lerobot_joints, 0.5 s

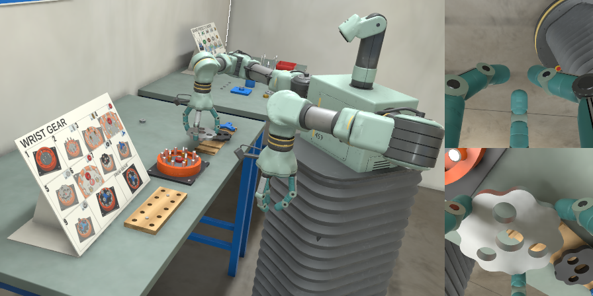R joints 83 85 -73 127 -127 121 -56, 326 -418 92, 0 0 -100, -55 -83 0, 97, tips 0 -55 147, 40 22 146, -59 34 147. L joints 114 40 -103 120 -104 100 -53, 410 165 141, 0 0 -100, -16 -99 0, 21, tips 0 18 146, 16 -9 147, -16 -9 147. Torso joints 315. Base. Camera 1001 923 676, -46 -80 -39, -88 46 11
{"right_j1.pos": 82.7, "right_j2.pos": 85.4, "right_j3.pos": -73.4, "right_j4.pos": 127.4, "right_j5.pos": -126.6, "right_j6.pos": 120.9, "right_j7.pos": -55.7, "right_grip.pos": 68, "right_thumb_x.pos": 0.0, "right_thumb_y.pos": -54.7, "right_thumb_z.pos": 146.8, "right_index_x.pos": 40.3, "right_index_y.pos": 22.4, "right_index_z.pos": 146.5, "right_middle_x.pos": -59.0, "right_middle_y.pos": 33.7, "right_middle_z.pos": 147.1, "left_j1.pos": 113.7, "left_j2.pos": 40.2, "left_j3.pos": -103.3, "left_j4.pos": 120.3, "left_j5.pos": -104.2, "left_j6.pos": 100.0, "left_j7.pos": -52.8, "left_grip.pos": 15, "left_thumb_x.pos": 0.0, "left_thumb_y.pos": 18.4, "left_thumb_z.pos": 146.3, "left_index_x.pos": 16.0, "left_index_y.pos": -9.4, "left_index_z.pos": 146.6, "left_middle_x.pos": -16.3, "left_middle_y.pos": -8.9, "left_middle_z.pos": 146.6, "t1.pos": 314.9, "forward.pos": 0.0, "left.pos": 0.0, "turn_left.pos": 0.0}

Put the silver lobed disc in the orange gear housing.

{"right_j1.pos": 86.7, "right_j2.pos": 64.5, "right_j3.pos": -76.0, "right_j4.pos": 114.6, "right_j5.pos": -131.1, "right_j6.pos": 125.6, "right_j7.pos": -33.8, "right_grip.pos": 57, "right_thumb_x.pos": 0.0, "right_thumb_y.pos": -33.7, "right_thumb_z.pos": 144.3, "right_index_x.pos": 11.9, "right_index_y.pos": 7.6, "right_index_z.pos": 137.6, "right_middle_x.pos": -27.7, "right_middle_y.pos": 15.1, "right_middle_z.pos": 146.1, "left_j1.pos": 113.9, "left_j2.pos": 40.2, "left_j3.pos": -103.4, "left_j4.pos": 120.6, "left_j5.pos": -104.1, "left_j6.pos": 99.9, "left_j7.pos": -52.5, "left_grip.pos": 15, "left_thumb_x.pos": 0.0, "left_thumb_y.pos": 18.0, "left_thumb_z.pos": 146.2, "left_index_x.pos": 16.0, "left_index_y.pos": -9.4, "left_index_z.pos": 146.1, "left_middle_x.pos": -16.8, "left_middle_y.pos": -9.3, "left_middle_z.pos": 146.4, "t1.pos": 314.9, "forward.pos": 0.0, "left.pos": 0.0, "turn_left.pos": 0.0}
